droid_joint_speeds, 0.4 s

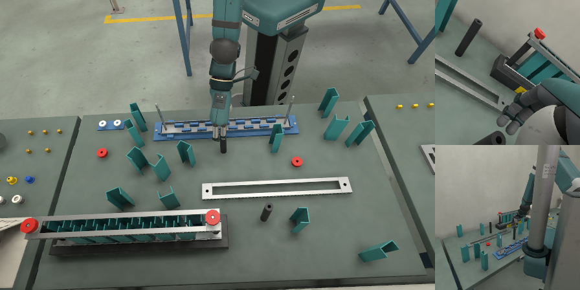R joints -41 37 119 -13 0, 444 360 130, 0 0 -100, 75 66 0, 29, tips 15 25 124, 24 69 125, 6 69 125. Torso joints 736. Base. Camera 676 716 773, -26 -43 -86, -82 57 -4

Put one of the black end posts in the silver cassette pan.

[0.00, 0.16, -0.04, -0.12, 0.00, 0.67, 0.000, 0.000, 0.000, 0.000, 0.000, 0.000, 0.000, 0.000, 0.000, 0.000, 0.000, 0.000, 0.000]
